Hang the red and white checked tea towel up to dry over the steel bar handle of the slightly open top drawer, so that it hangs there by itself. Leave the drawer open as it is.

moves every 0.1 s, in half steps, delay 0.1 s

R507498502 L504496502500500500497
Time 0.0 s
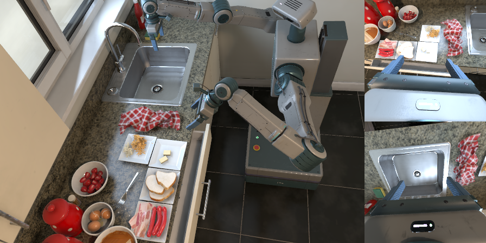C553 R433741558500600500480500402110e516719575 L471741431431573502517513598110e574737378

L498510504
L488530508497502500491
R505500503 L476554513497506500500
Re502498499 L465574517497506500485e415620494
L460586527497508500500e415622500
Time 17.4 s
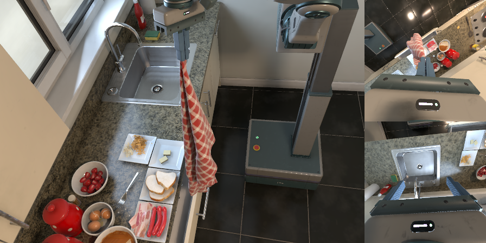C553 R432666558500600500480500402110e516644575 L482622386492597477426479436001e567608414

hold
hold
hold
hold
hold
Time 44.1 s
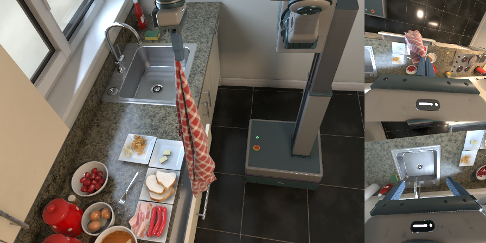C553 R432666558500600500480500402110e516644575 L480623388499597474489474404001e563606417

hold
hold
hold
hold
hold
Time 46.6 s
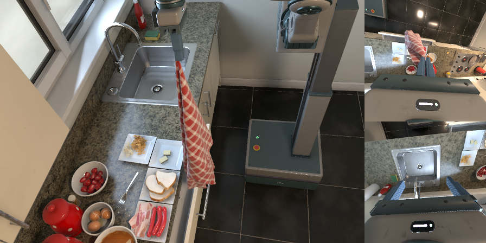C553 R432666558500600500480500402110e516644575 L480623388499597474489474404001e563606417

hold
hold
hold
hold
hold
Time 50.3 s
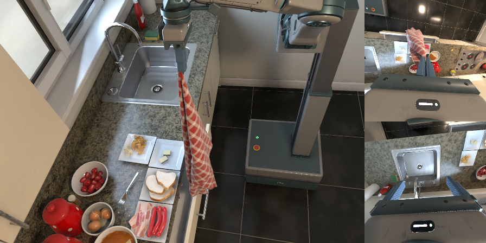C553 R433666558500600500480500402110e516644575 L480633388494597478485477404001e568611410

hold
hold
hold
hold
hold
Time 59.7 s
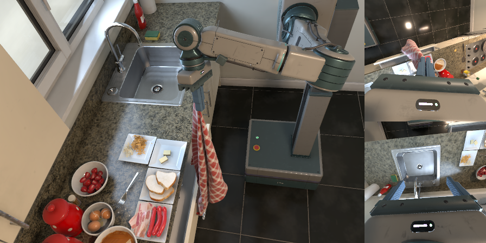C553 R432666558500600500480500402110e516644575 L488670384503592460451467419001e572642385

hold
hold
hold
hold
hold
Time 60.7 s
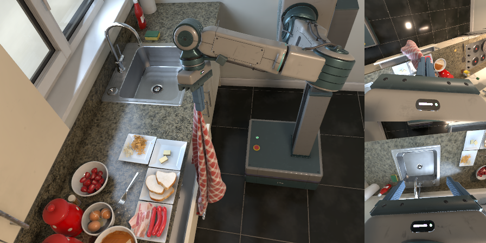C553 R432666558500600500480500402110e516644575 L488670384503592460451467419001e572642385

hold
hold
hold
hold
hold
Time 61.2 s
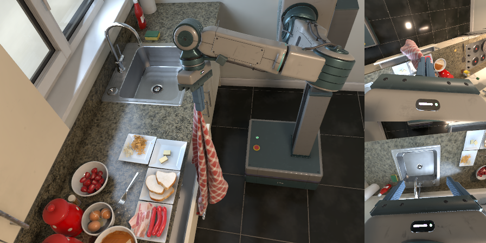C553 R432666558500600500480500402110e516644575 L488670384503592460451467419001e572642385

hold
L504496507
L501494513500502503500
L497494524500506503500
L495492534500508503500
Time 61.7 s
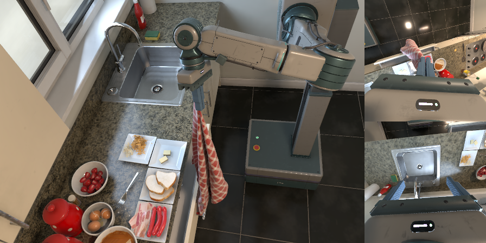C553 R432666558500600500480500402110e516644575 L487670384503592460451467419001e572641386

L494490542500510500500
L493490546500512500500
L490492546502512499500
L490496543502510499500
L489504533500508497500
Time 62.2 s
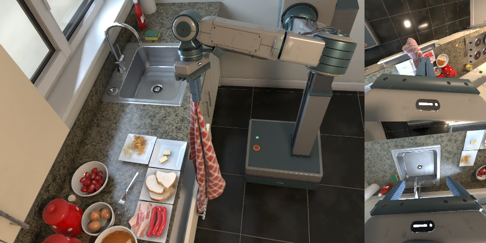C553 R432666558500600500480500402110e516644575 L485669392500592460445467423001e572634390

L488512526500506494500
L487520519499504493500
L488524516499504490500
L488528511498502489500
L488532505495502488500
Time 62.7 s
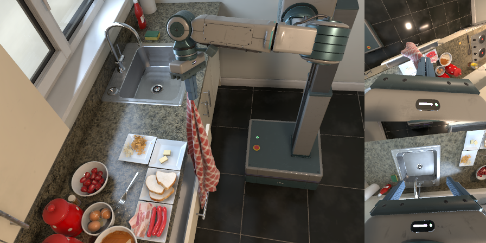C553 R432666557500600500480500402110e516644575 L482673397504592460441470425001e568627395

L489540496494500487500
L488548489494500487500
L488552484495500486500
L486554481495500486500
L487556479493502485500
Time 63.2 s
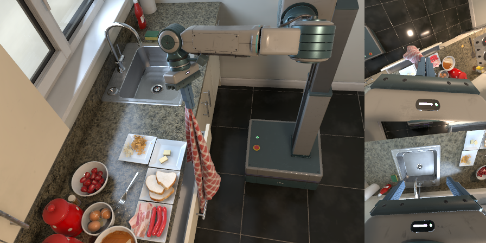C553 R432666558500600500480500402110e516644575 L479682395512590457438473426001e562628396

L490558479493502485500
L493558480493502485500
L496560480494502487500
L496562480494504487500
L497562479494504490500
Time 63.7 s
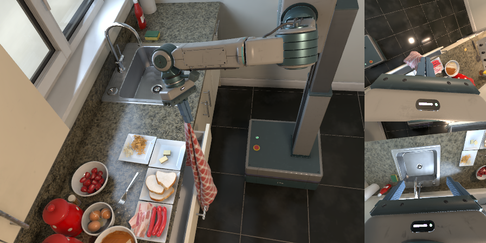C553 R432666558500600500480500402110e516644575 L476696390521586453434476428001e552632396

L497560479494504490500
L496556480495504491500
L498546486493506492500
L499532490493506492500
hold
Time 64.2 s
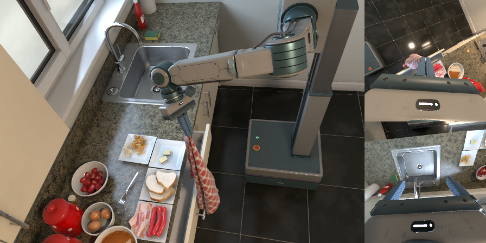C553 R432666557500600500480500402110e516644575 L475707386525582449431478431001e548636395

hold
L504498502
hold
hold
hold
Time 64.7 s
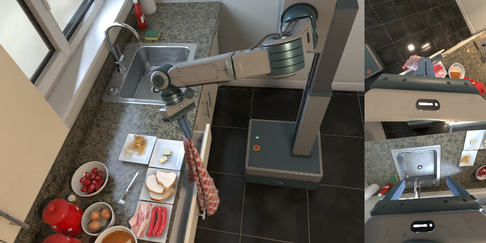C553 R432666558500600500480500402110e516644575 L475708386525581447430478432001e546637395

L503496500499500498500
hold
hold
hold
L505496503
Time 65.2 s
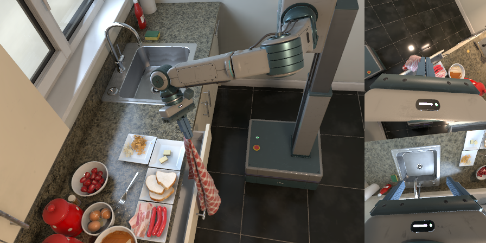C553 R432666558500600500480500402110e516644575 L474708385526581447430478432001e545636396

hold
hold
hold
hold
hold
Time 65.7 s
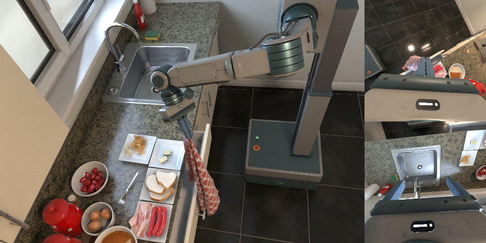C553 R432666558500600500480500402110e516644575 L475708385526581447430478432001e546636396

hold
hold
hold
hold
hold
hold
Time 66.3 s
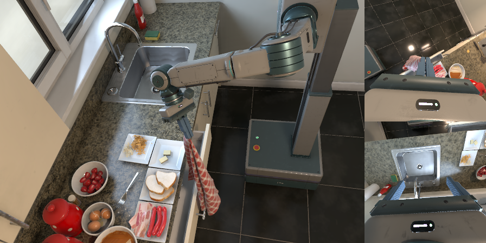C553 R432666558500600500480500402110e516644575 L474708385526581447430478433001e546636396

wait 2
L504502502498502501500
L503512500497504500500
L502530499496508498500
L500548497495512497500
L500566497495516494500
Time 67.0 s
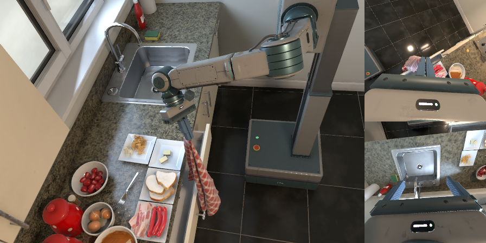C553 R433666558500600500480500402110e516644575 L474712385525580445427477435001e544638395

L502578496495518494500
L506584495495520491500
L513586494494522490500
L528586486490520482500
L544588478487516476500
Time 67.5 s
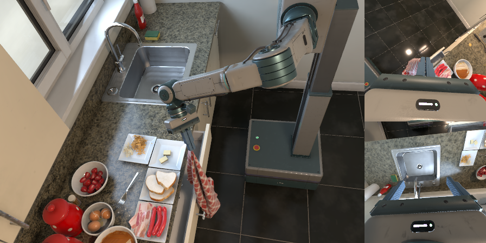C553 R432666558500600500480500402110e516644575 L475728384522576439419480445001e541644394

L563588466483510472500
L578590456482504468500
L589590447480502465500
L595592444481504463500
L599592446484506466500
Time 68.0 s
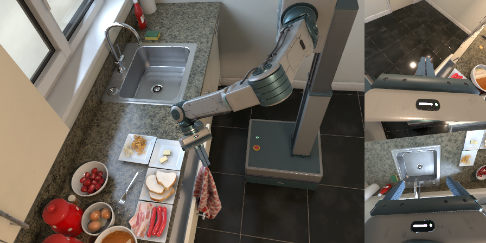C553 R432666558500600500480500402110e516644575 L487747376533563430413492452001e538656390

L603592450485506468500
L605590456488508471500
L606590461492510473500
L608588462495510476500
L609588464499510477500
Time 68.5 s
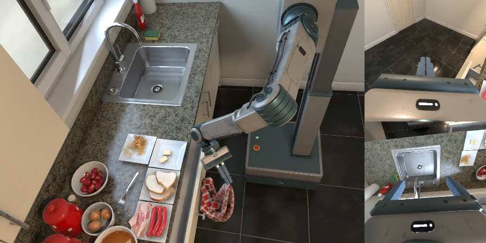C553 R432666558500600500480500402110e516644575 L507766366541548423410507457001e542672384

L612588464501510480500
L611588467504510483500e587588469
L611592472509510486500e591582474
L608594480514512488500e595580478
L604598489519512491500
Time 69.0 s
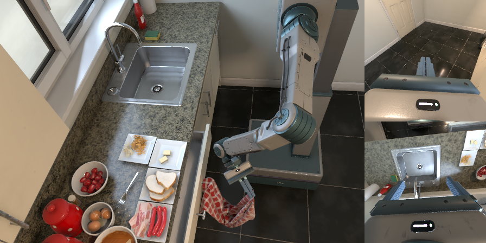C553 R432666558500600500480500402110e515644575 L528785359542545421409520463001e556689378

L601604497523510493500
L598606502524510495500
L597608505526508496500
L597608505527508498500
L597608505528506499500
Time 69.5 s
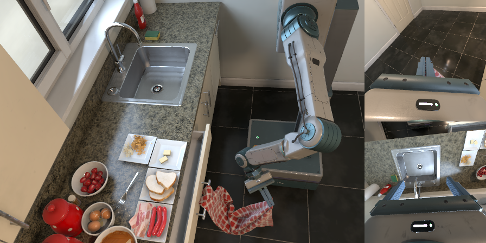C553 R432666558500600500480500402110e515645575 L548807358539555426408529474001e577704376

L594610508530506501500
L591612511531504502500
L585614516532504506500
L580616518533504508500
L575620522532504509500
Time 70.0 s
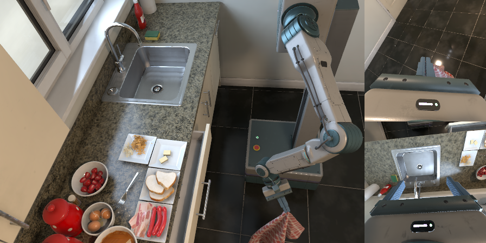C553 R433666558500600500480500402110e515645575 L566830359536570438407533483001e597718380

L571622523532504509500
L561620524530504511500
L545616524529506515500
L514608525527510519500
L480600526524516521500
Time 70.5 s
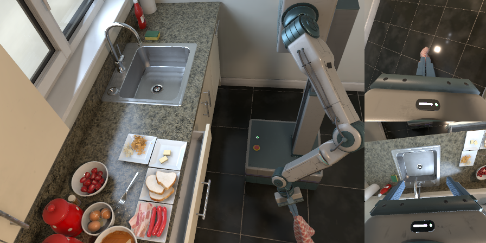C553 R433666558500600500480500402110e515645575 L578857364527585455404527494001e614735392

L440590526522520526500
L409582526519522528500
L390578527516522531500
L380574527515522532500
L378568527512522532500
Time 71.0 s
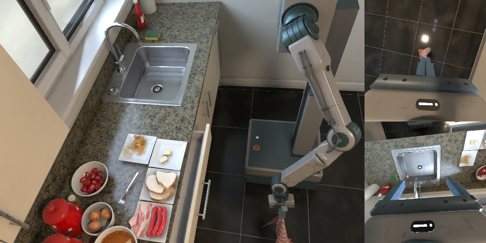C553 R433666558500600500480500402110e515645575 L561875369505594465401509510001e612751402

L374560525508522533500
L369550526504522531500
L365540525502524530500
L361532526499522530500
L361526523498520528500
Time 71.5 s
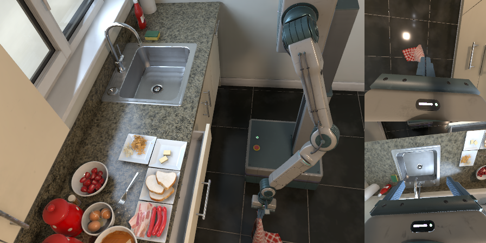C553 R433666558500600500480500402110e515645575 L538886373482594470404489524001e603763410

L369522524495520528500
L384518519493518525500
L411512517491520521500
L438506511490520516500
L467500508492516512500
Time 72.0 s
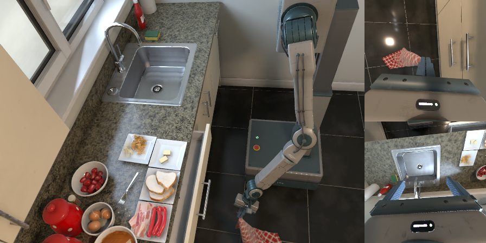C553 R432666558500600500480500402110e515645575 L513890377462588471411475538001e588772419

L486498505
hold
hold
hold
hold
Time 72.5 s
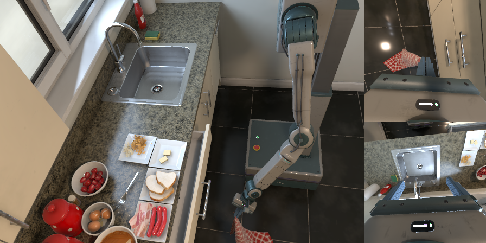C553 R433666558500600500480500402110e515645575 L510891377457585470414472543001e585774421

hold
hold
L501494502
L500494500
hold
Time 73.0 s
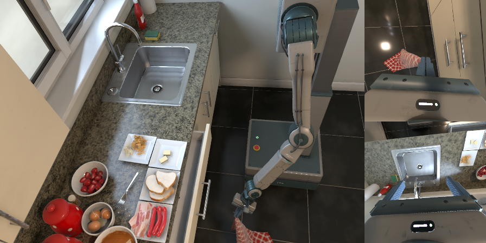C553 R433666558500600500480500402110e515645575 L510891377457585470414472543001e585774421

hold
hold
hold
hold
hold
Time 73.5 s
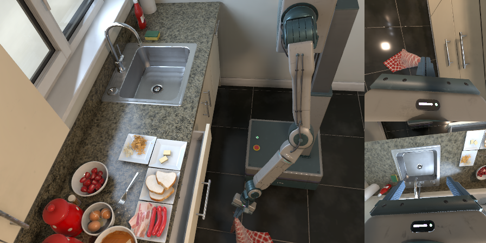C553 R433666558500600500480500402110e515645575 L510891377457585470414472543001e584774421

hold
hold
hold
hold
hold
hold
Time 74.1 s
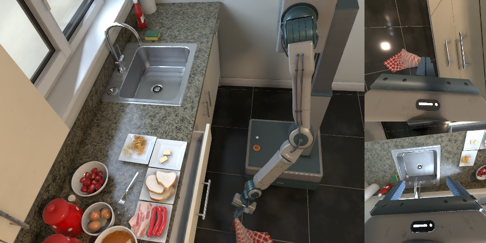C553 R433666558500600500480500402110e515645575 L510891377457585470414472543001e584774421

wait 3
L504486502503496497500
L507474499505492493500
L512452495507490486500
L516432494505492482500
L520404493504492478500
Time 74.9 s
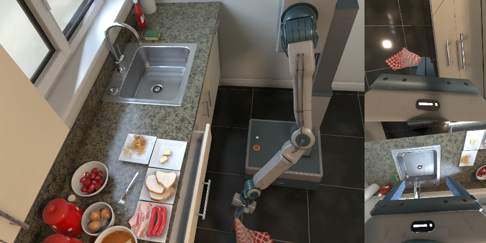C553 R432666558500600500480500402110e515645575 L511888377461587471412474540001e587772418

L525382492502492475500
L529366491498490470500
L530358489494488468500
L529356488490486467500
L528354486485482468500
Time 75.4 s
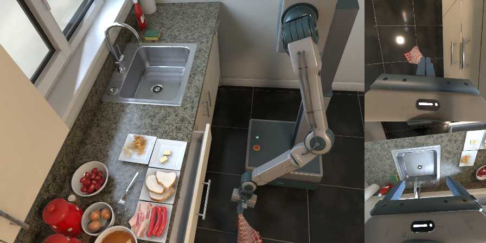C553 R433666558500600500480500402110e515645575 L515866374479593469406490534001e595756402

L525352486481478469500
L521352484477476470500
L518352484474474473500
L517350483472474474500
L515350481471474475500
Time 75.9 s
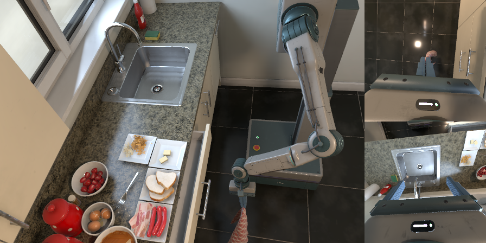C553 R433666558500600500480500402110e515645575 L520838371504590456403513520001e590734386

L514348480468476475500
L513348481465476475500
L511350482465478475500
L508364485467480478500
L504378489471482482500
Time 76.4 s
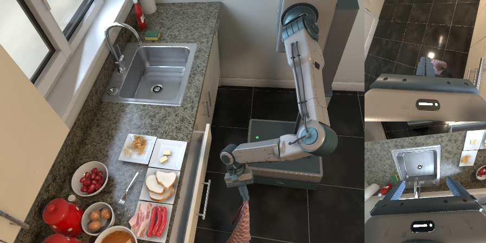C553 R432666558500600500480500402110e515645575 L522809368526576440405531499001e575710377

L500390494474482485500e406394505
L487386501475480490500e432426507
L474378507473478494500e440436510
L464374513476476500500e460454509
L458376516477478504500
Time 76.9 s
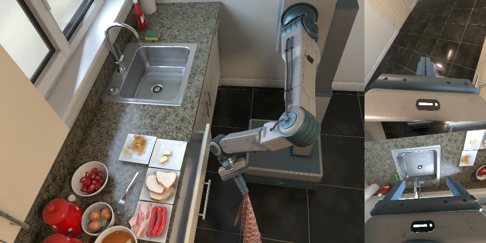C553 R432666558500600500480500402110e515644575 L519784367542560431410538478001e557690377

L452378521479476510500
L444376525481474514500
L441372527482470519500
L440370531483468520500
L444368533487466522500
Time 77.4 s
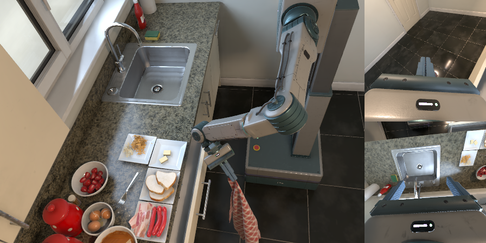C553 R432666558500600500480500402110e516644575 L507760371549554432413526458001e546672382

L447368533488466523500
L451366535492468528500
L454366535497470530500
L454366535500472534500
L456366535505476536500
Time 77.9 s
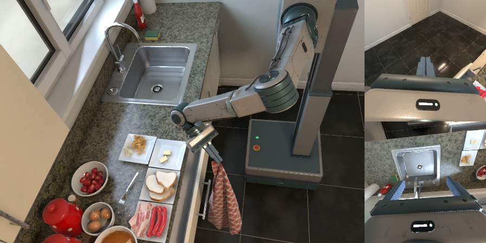C553 R432666558500600500480500402110e516644575 L497737377554559439421510440001e543658387

L462364533506480540500
L470362529509484540500
L480360526510486542500
L489358520510488542500
L497358518510490545500
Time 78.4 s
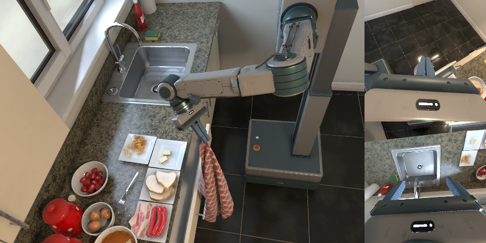C553 R432666558500600500480500402110e516644575 L488710384544574449430493429001e550646389

L502356514510492545500
L505356514508494543500
L503358513508494543500
L502364514508492543500
L501370513509490540500
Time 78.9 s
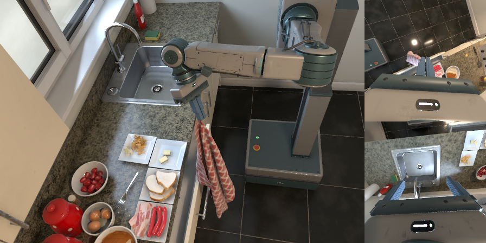C553 R433666557500600500480500402110e516644575 L487679387519589458439476424001e567637389

L501376513509488537500
L498382510509486535500
L498386510509486535500
L497392508509484532500
L495400510508484527500
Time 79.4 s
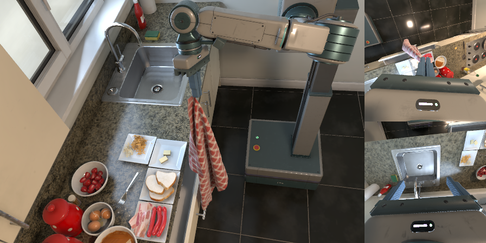C553 R433666558500600500480500402110e516644575 L486658388501593463452468418001e574627394

L494410508508484522500
L491424508509484519500
L488436508509484516500
L488446508508484512500
L487454506509484508500
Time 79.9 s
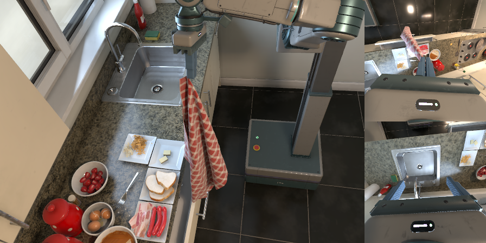C553 R433666558500600500480500402110e516644575 L484641390489594469467467412001e577617402

L490460506510486505500
L492466507510486505500
L495474507511486504500
L498480504511488501500
L500486503510490499500
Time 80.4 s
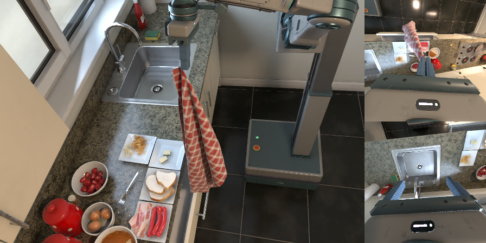C553 R432666558500600500480500402110e516644575 L481633390489596475479473406001e573612408

hold
hold
hold
hold
hold
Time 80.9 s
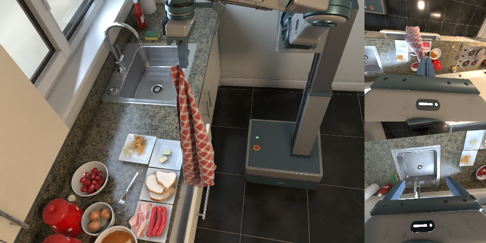C553 R432666558500600500480500402110e516644575 L481632390490597478481476405001e572611409

hold
L507496505
L507498505
hold
hold
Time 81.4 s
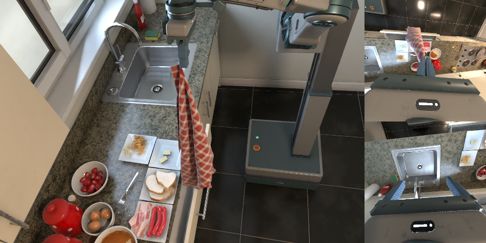C553 R432666558500600500480500402110e516644575 L481632391490597478482476405001e572611409

hold
L505496503
hold
hold
hold
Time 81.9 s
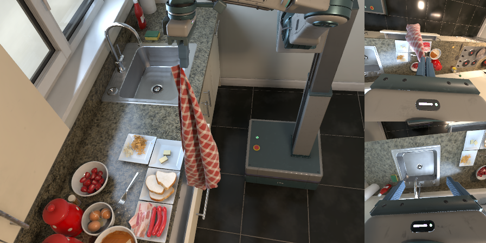C553 R432666558500600500480500402110e516644575 L481632391490597478482476405001e572611409

hold
hold
hold
hold
hold
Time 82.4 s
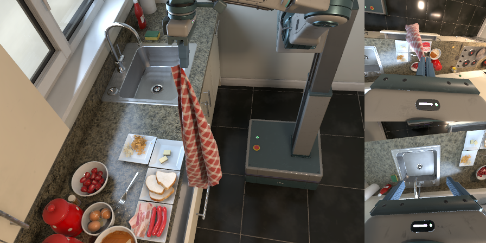C553 R432666558500600500480500402110e516644575 L481632391490597478482476405001e572611409

hold
hold
hold
hold
hold
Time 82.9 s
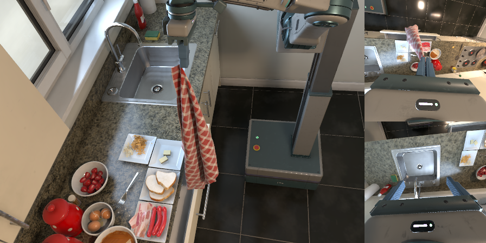C553 R432666558500600500480500402110e516644575 L481632391490597478482476405001e572611409

hold
hold
hold
hold
hold
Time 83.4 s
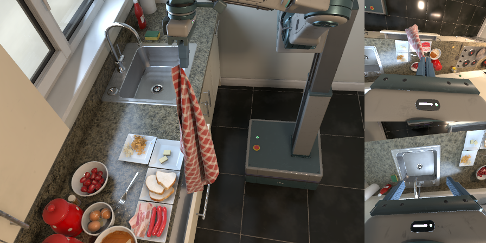C553 R432666558500600500480500402110e516644575 L481632391490597478482476405001e572611409

hold
hold
hold
hold
hold
